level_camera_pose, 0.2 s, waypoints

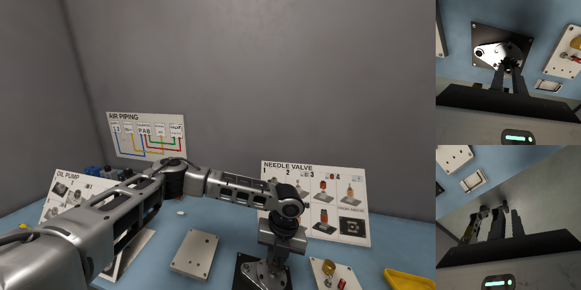R 401 352 9, 0 100 0, 87 0 -50, 14. L 164 446 283, 0 100 0, 96 0 -28, 19. Base. Camera 563, 0 33 94, 100 0 0
R600588252500600500587500450014 L541612321500600500596500472019 B500500500

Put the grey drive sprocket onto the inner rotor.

L541613321500600500596500472000
